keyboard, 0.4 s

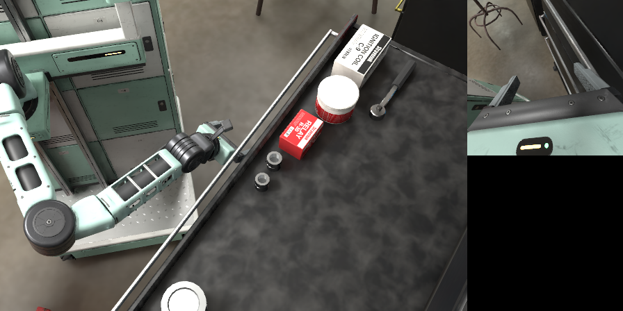R -3 1223 713, 55 63 55, 70 0 -71, 109. Camera 1324, -1 88 47, 100 1 0

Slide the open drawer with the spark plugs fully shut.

> a10 r6 w8 k1 q1
